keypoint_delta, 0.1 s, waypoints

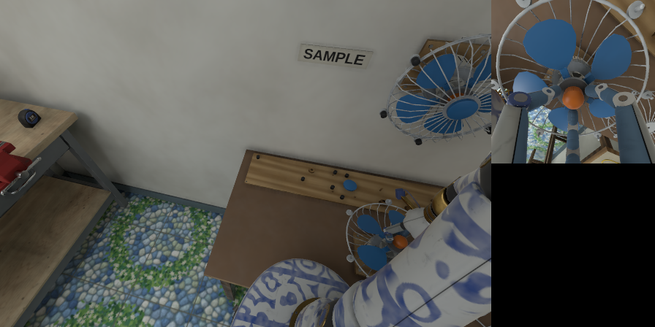R 435 625 223, 0 100 0, 98 0 -18, 43, tips 0 -30 146, 26 15 146, -26 14 146. Base. Camera 1547, 0 78 62, 100 0 0

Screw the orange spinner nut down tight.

R500500501504500453498500543t500500500i501501500m500501500 B500500500
